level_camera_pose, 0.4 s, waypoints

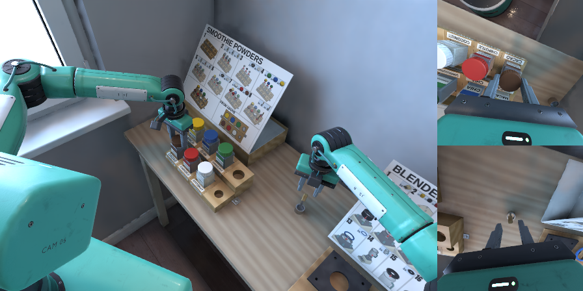R 284 711 455, -1 100 1, 90 1 -44, 36. L -125 713 653, 0 100 0, -77 0 64, 46. Base. Camera 1624, 2 75 66, 100 -2 0
R571678364499600501590501456036 L469678413500600500423500564046 B500500500

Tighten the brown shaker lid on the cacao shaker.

R571678364499600501589501455036 L469679413500600500488500599044
